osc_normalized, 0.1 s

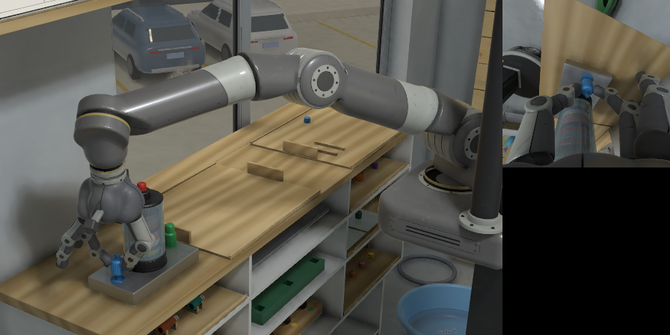R 446 617 75, 9 -14 -99, 94 33 4, 17, tips 0 -20 175, 30 94 177, 0 21 177, -30 95 176. Base. Camera -487 1555 812, 52 -76 -39, -82 -57 1

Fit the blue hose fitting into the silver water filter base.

[0.000, 0.000, 0.000, 0.000, 0.000, 0.000, 0.97, 0.000, 0.000, 0.000, 0.000, 0.000, 0.000, 0.000, 0.000, 0.000, 0.000, 0.000, 0.000, 0.000, 0.000, 0.000]
